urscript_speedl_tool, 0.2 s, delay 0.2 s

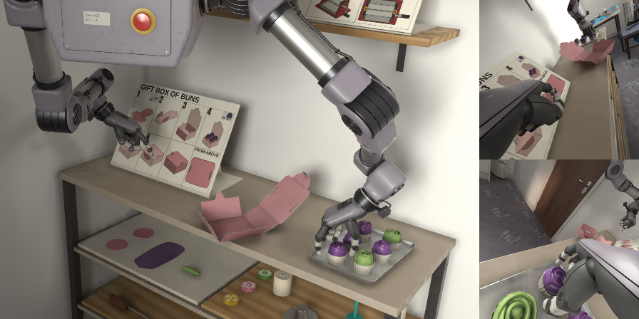R 271 732 1281, 0 100 0, -99 0 11, 44, tips 15 6 124, 24 86 126, 5 44 74, -11 40 66, -27 38 60. L -302 648 1666, 12 99 -3, -99 12 -6, 0, tips 33 -78 95, 26 -110 121, 5 -40 63, -11 -38 58, -27 -36 55. Base. Camera 764, 2 36 93, 100 -4 0

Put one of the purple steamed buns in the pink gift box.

speedl(in_tool([0.000, 0.000, 0.000, 0.00, 0.00, 0.00]), a=5) # right
rq_move(192) # right
set_thumb([0.000, 0.031, 0.000]) # right
set_index([-0.002, -0.034, 0.000]) # right
set_middle([0.000, 0.000, 0.000]) # right
set_ring([0.000, 0.000, 0.000]) # right
set_little([0.000, 0.000, 0.000]) # right
speedl(in_tool([0.000, 0.000, 0.000, 0.00, 0.00, 0.00]), a=5) # left
rq_move(255) # left
set_thumb([0.000, 0.000, 0.000]) # left
set_index([0.000, 0.000, 0.000]) # left
set_middle([0.000, 0.000, 0.000]) # left
set_ring([0.000, 0.000, 0.000]) # left
set_little([0.000, 0.000, 0.000]) # left
set_base([0.000, 0.000, 0.00])
